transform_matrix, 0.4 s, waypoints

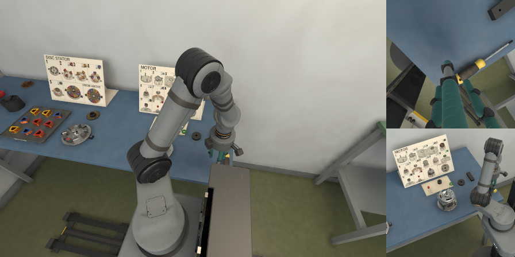R -82 -346 99, 0 0 -100, 11 -99 0, 55. Base. Camera -46 93 816, 12 -64 -76, -98 -18 0
matrix: 0.994 0.106 0.002 -0.082 0.106 -0.994 -0.002 -0.346 0.002 0.002 -1.000 0.099; gripper: 0.055
base: 0.000 0.000 0.000

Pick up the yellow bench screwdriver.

matrix: 1.000 -0.008 -0.007 -0.135 -0.008 -1.000 0.000 -0.344 -0.007 0.000 -1.000 0.074
